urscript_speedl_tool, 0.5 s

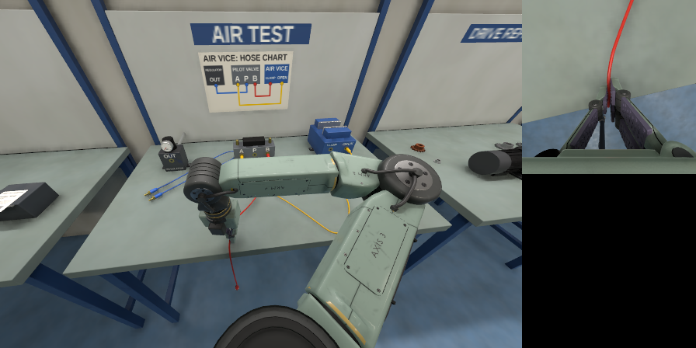R -89 468 281, 7 99 13, 99 -6 -10, 3. Base. Head 11 40. Camera 511, 0 64 77, 100 0 0

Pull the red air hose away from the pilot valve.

speedl(in_tool([0.007, -0.002, -0.011, 0.00, 0.00, 0.00]), a=5)
rq_move(255)
set_base([0.000, 0.000, 0.000])
set_head([0.00, 0.00])
